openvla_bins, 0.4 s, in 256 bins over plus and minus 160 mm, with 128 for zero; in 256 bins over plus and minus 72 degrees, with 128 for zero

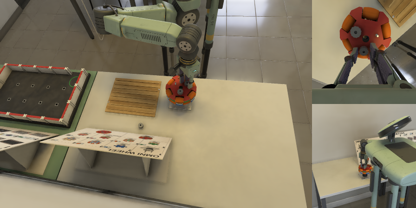R 137 -98 837, 12 47 87, -49 -74 46, 32. Base. Camera 838, -12 -47 -88

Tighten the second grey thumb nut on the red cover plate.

127 128 128 118 87 52 67 128 128 128
